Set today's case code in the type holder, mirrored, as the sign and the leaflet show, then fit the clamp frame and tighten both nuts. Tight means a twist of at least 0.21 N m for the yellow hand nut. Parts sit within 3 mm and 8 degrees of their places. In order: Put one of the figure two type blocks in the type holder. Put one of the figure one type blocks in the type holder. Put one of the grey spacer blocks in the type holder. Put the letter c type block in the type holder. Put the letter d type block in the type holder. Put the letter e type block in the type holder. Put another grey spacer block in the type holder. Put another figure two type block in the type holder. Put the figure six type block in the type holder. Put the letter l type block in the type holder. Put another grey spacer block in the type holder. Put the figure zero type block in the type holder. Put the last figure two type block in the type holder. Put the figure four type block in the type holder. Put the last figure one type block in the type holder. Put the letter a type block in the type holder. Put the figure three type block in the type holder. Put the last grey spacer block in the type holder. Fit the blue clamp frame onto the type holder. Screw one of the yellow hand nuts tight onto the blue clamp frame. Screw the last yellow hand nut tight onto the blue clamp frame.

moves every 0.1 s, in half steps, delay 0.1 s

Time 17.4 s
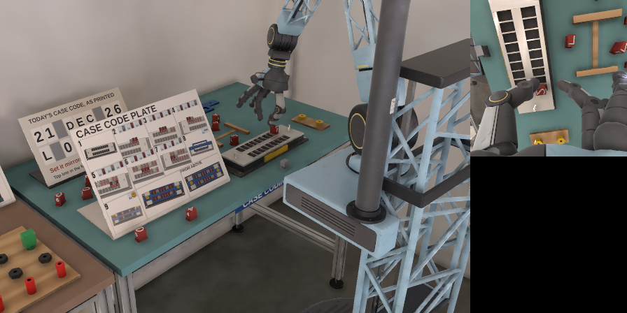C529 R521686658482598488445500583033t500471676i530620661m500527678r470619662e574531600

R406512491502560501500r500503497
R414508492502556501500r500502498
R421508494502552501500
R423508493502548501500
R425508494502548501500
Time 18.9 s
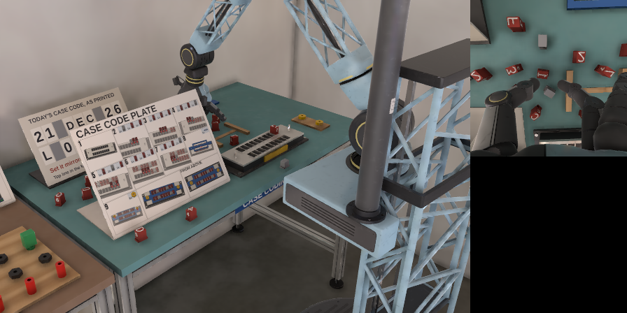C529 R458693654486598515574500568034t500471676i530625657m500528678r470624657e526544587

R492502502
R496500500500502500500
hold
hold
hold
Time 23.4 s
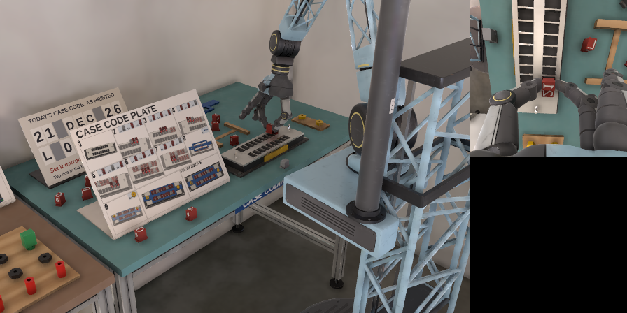C529 R528691655486598484426500567018t500478675i530608670m500520677r470595676e578533605

hold
R500500500
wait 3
R500502500502502501500
R500504500
R501508498
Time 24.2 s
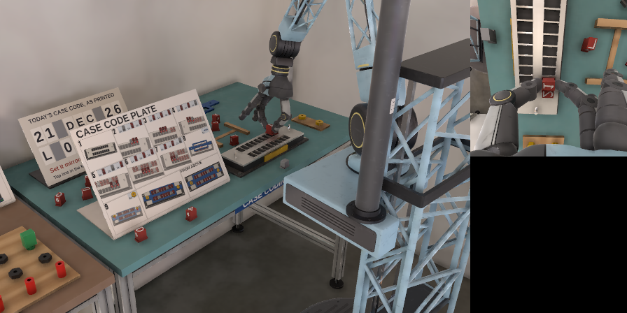C529 R528692655485598485426499568018t500478675i530608670m500520677r470595676e578533605

R501510498
R501510498
R499506497
R499504497
hold
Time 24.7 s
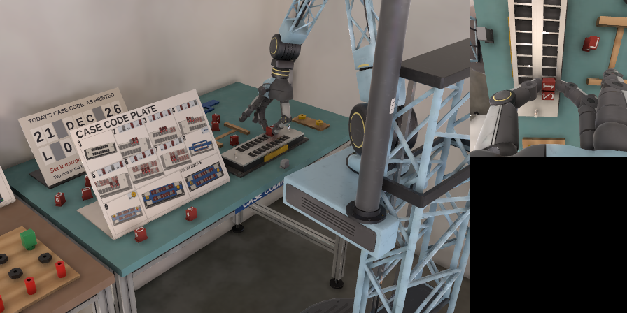C529 R528694655485598486427499568018t500478675i530608670m500520677r470595676e577534606

R500502500
hold
hold
hold
Rt500509497m500486495
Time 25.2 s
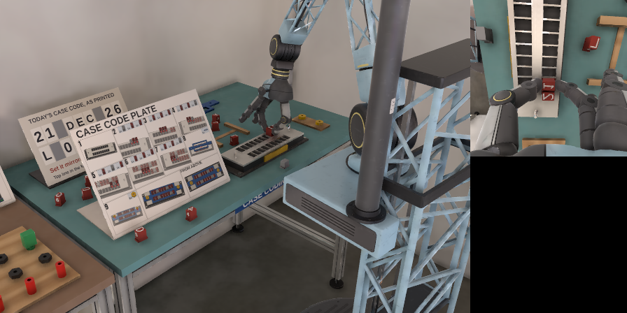C529 R528694655485598486427499568018t500478675i530608670m500520677r470595676e577534607

Rt500503499m500495499
Rt500499500m500501500
R498502499
Rt500499500
R500500500t500499500m500500499
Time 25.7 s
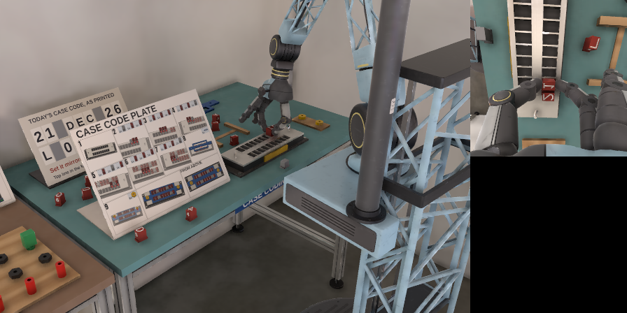C529 R528694655485598486427499568022t500477675i530608670m500522678r470595676e577534607

Rt500497500m500503500
Rt500496500m500503500
hold
Rt500498500i500507495m500502500r500514493
R500496500t500498500m500502500r500519489
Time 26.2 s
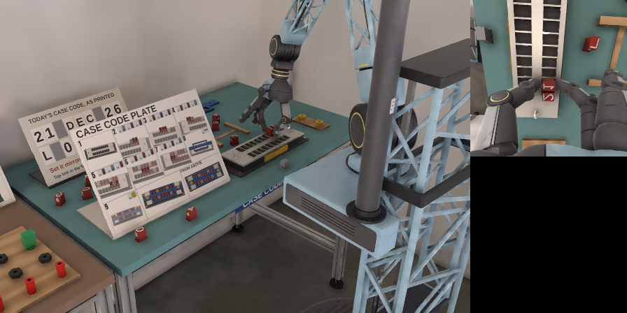C529 R528694655485598486427499568028t500473675i530608670m500524678r470595676e577534607

R501482498t500495500i500513490m500506500r500519489
R502468494500494500500r500515490
R504460476500474500500i500509492r500512490
R509462456500452500500r500508493
R513478439500436500500i500504496
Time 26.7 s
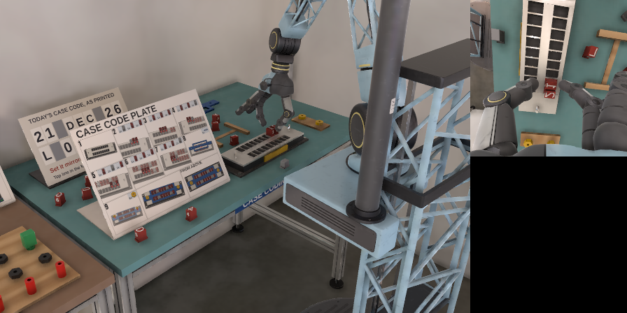C529 R529687651487598484418499557039t500468675i530621660m500530678r470619662e579531602

R514494430500426500500i500505496r500503497
R513504428499420497500i500503497r500503497
R515504429499418497500i500505496
R513504428499418497500i500502498r500503497
R513506428498420499500r500503497
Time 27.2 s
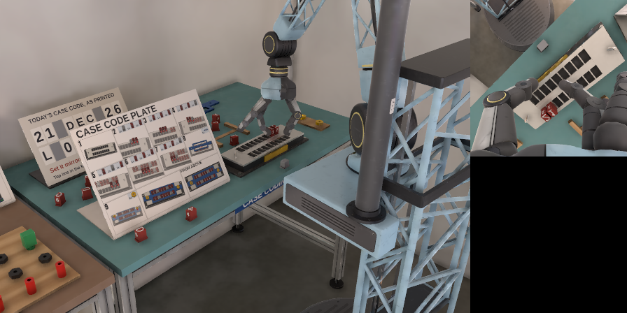C529 R533686632502598480401499488039t500468675i530624658m500530678r470618663e580527593

R513510428498422499500
R514518430499426497500r500505496
R510528447501444498500
R507534467500464500500
R505530484498482499500r500505496
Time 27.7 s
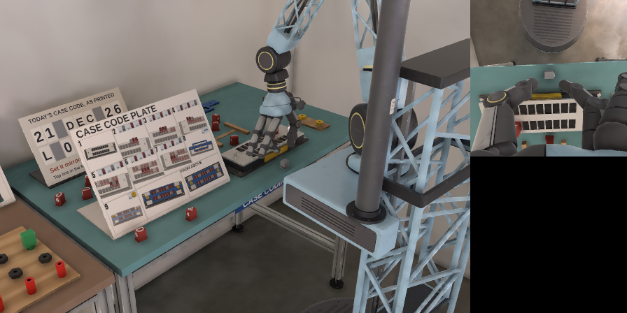C529 R537691615514598486428500430039t500468675i530625657m500530678r470620662e578526588

R502520494r500504496
R501510498500500500500
Rr500504496
R500500500r500503497
hold
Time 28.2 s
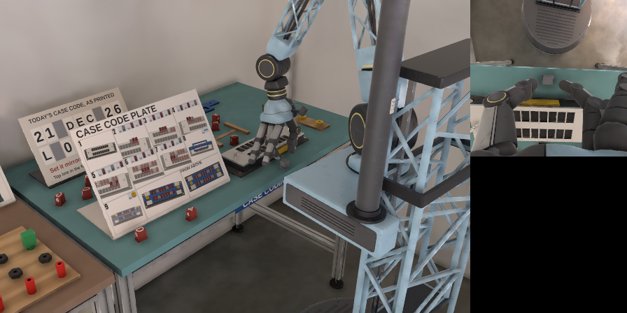C529 R537695614515598486432500427039t500468675i530625657m500530678r470621661e576527592

hold
Rr500503497
hold
Rr500503497
R500502500t500501500m500499500r500506495
R502516501500498500500m500498500r500506495
R503532502t500505499i500496503m500492498r500504497
R504532500500498500500t500501500i500501500m500499500r500503497
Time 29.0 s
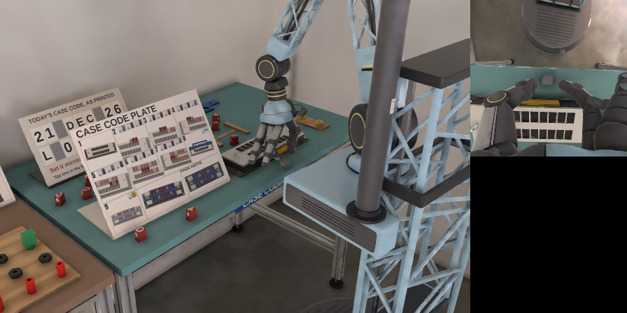C529 R537696614515598486432500427038t500468675i530625657m500530678r470621660e575528593

R503522499t500503499i500499501m500496499r500501499
R501512498t500500501i500502498m500502502r500502498
R498506499t500501500i500501500m500499500r500501499
R501504498t500505499i500496503m500492498r500496503
Rt500502500i500501499m500498500r500500499
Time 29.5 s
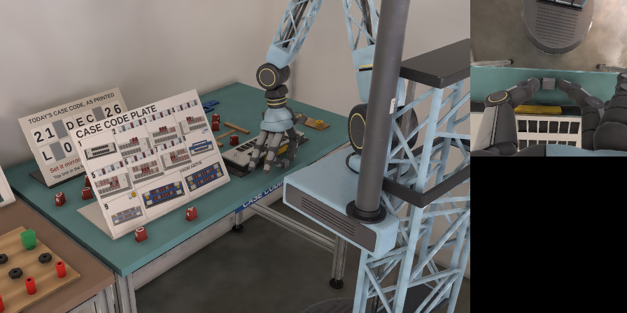C529 R538702614515598486433500426033t500471675i530624657m500527678r470624657e573531599

R500502500t500504501m500497501r500501499
Rm500499502
Rt500503501m500497501
Rt500505500m500496500
Rt500505499i500499501m500494498r500499501
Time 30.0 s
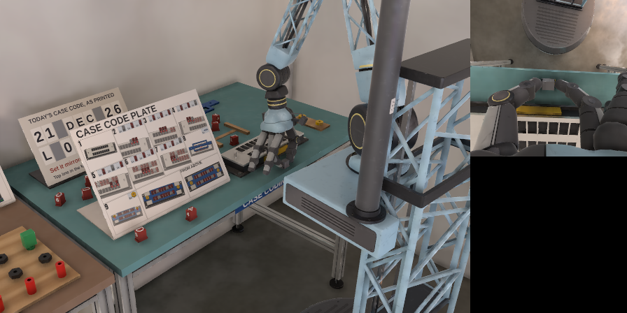C529 R538703614515598486433500426024t500475676i530624657m500522678r470625657e572531599

Rt500510497i500495504m500485495r500494505
R500496500t500513495i500493506m500479492r500493506
R500478500t500511496i500492506m500482493r500492506
R500456504500504500500t500511496i500492506r500492506
R493432522500526500500i500492506m500484494r500492506
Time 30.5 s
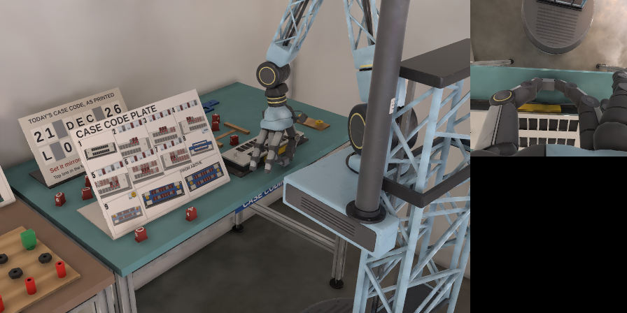C529 R538699614515598487433500426018t500477676i530617663m500519678r470617663e573530597

R487420542500548500500t500510497i500492505m500485495r500492505
R481436559497570501500i500492505m500486495r500492505
R476462570497586501500t500509497i500492505r500492505
R475484579498592499500i500492505m500486495r500492505
R474494576500592500500t500508497i500492504m500487495r500492505e505514537
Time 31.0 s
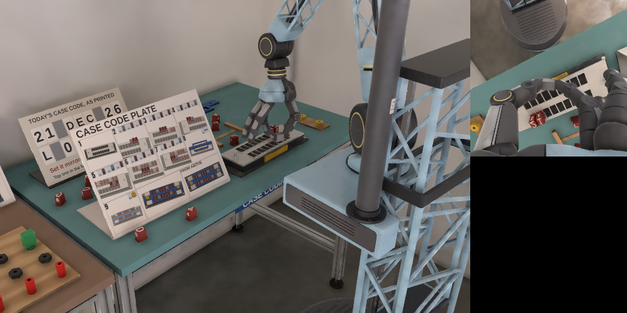C529 R533684628505598480403500476019t500478676i530606670m500520678r470606670e580526588

R474496574500590500500i500492504r500491504
R474498574500590500500i500493504r500493503
R474504569502584501500i500495503m500488496r500495502
R479512558502574501500
R489530536502546501500
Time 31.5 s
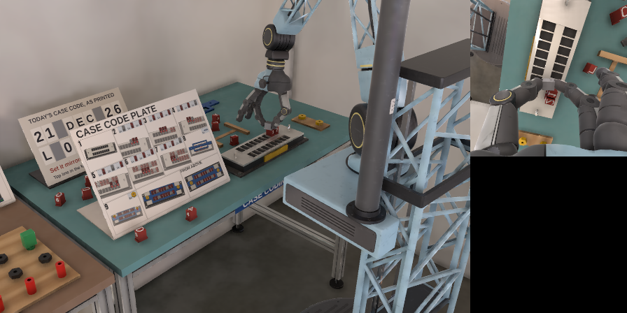C529 R525684647489598482417501556019t500478676i530596676m500520678r470595676e579529597

R494546513502518501500
R498542503502504501500
R502526501
R503512499
R500504500
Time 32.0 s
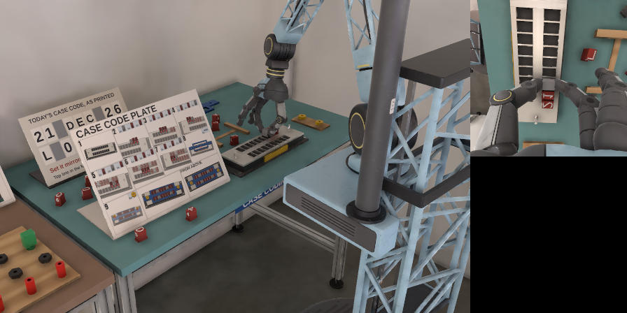C529 R524693651486598484426500568019t500478676i530595676m500520678r470595676e576533604

hold
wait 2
R500502500502502501500
R500504500
R500506500499502502500
R500508500
